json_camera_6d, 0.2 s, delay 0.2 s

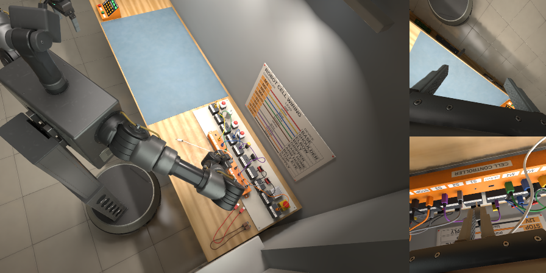R 140 132 1338, 53 6 84, -49 -79 37, 11. L -639 -533 1136, -11 44 89, -80 -57 18, 110. Base. Camera 1360, 11 -44 -89
{"right": {"position": [0.140, 0.132, 1.338], "rotation": [-0.689, 0.609, 0.393, -0.490, -0.791, 0.366], "gripper": 0.011}, "left": {"position": [-0.639, -0.533, 1.136], "rotation": [-0.584, 0.695, -0.419, -0.804, -0.568, 0.179], "gripper": 0.110}, "base": [0.000, 0.000, 0.000]}

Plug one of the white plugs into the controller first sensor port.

{"right": {"position": [0.154, 0.137, 1.368], "rotation": [-0.714, 0.572, 0.403, -0.454, -0.817, 0.354], "gripper": 0.000}, "left": {"position": [-0.640, -0.533, 1.135], "rotation": [-0.584, 0.696, -0.419, -0.804, -0.567, 0.179], "gripper": 0.110}, "base": [0.000, 0.000, 0.000]}
